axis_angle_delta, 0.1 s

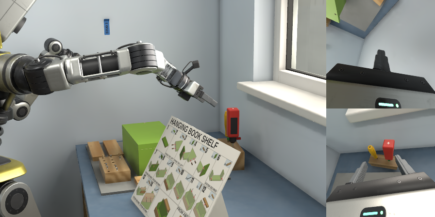R 624 -443 258, 69 -40 -60, -50 -87 1, 80. L 565 119 318, 70 -19 -69, 25 97 -2, 0. Base. Camera -829 -1318 613, 78 58 -22, 59 -81 -3

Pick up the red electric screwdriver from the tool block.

right position: 1.6 -4.2 -1.0; rotation: -0.23 -0.48 -0.85 3.0
left position: 0.0 0.0 0.0
base: 0.0 0.0 0.0
